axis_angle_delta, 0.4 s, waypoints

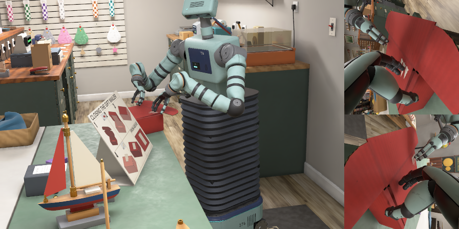R 473 -123 107, 50 2 -87, -3 100 1, 52, tips 13 7 105, 18 72 105, 3 72 106. L 473 107 106, 50 -1 -87, 1 100 -1, 53, tips 13 -7 105, 18 -73 106, 4 -72 105. Base. Camera 1565 1934 664, -52 -81 -26, -83 55 -4

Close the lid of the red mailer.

right position: -4.6 -0.5 -1.1; rotation: 0.99 0.04 -0.12 8.2; gripper: 8.1; thumb: 0.0 -1.5 0.0; index: 0.0 1.4 0.0; middle: 0.0 1.5 0.0
left position: -4.6 0.7 -1.0; rotation: -0.98 0.00 0.18 7.6; gripper: 8.1; thumb: 0.0 1.5 0.0; index: 0.0 -1.5 -0.1; middle: 0.0 -1.4 0.0
base: 0.0 0.0 0.0
